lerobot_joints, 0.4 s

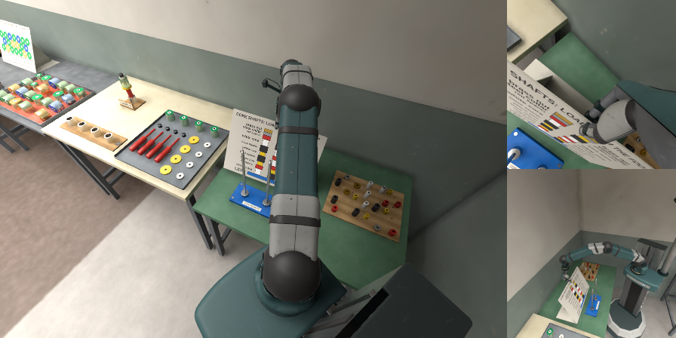R joints 41 59 54 68 22, 550 -390 994, -28 53 -80, 37 -71 -60, 0, tips 15 38 124, 22 49 125, 5 51 125. Torso joints 700. Base. Head -36 52. Camera 2 129 1645, 50 -36 -78, -58 -81 0
{"j1.pos": 41.0, "j2.pos": 58.5, "j3.pos": 53.7, "j4.pos": 67.8, "j5.pos": 21.5, "grip.pos": 0, "thumb_x.pos": 15.3, "thumb_y.pos": 38.1, "thumb_z.pos": 124.3, "index_x.pos": 21.8, "index_y.pos": 49.3, "index_z.pos": 125.4, "middle_x.pos": 4.8, "middle_y.pos": 51.3, "middle_z.pos": 124.7, "t1.pos": 699.5, "forward.pos": 0.0, "left.pos": 0.0, "turn_left.pos": 0.0, "pan.pos": -35.6, "tilt.pos": 51.7}

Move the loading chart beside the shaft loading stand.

{"j1.pos": 41.6, "j2.pos": 64.2, "j3.pos": 46.8, "j4.pos": 69.1, "j5.pos": 20.9, "grip.pos": 0, "thumb_x.pos": 20.2, "thumb_y.pos": 71.0, "thumb_z.pos": 107.3, "index_x.pos": 18.5, "index_y.pos": 26.3, "index_z.pos": 113.1, "middle_x.pos": 4.9, "middle_y.pos": 42.6, "middle_z.pos": 120.1, "t1.pos": 699.6, "forward.pos": 0.2, "left.pos": 0.0, "turn_left.pos": 0.0, "pan.pos": -35.5, "tilt.pos": 51.7}
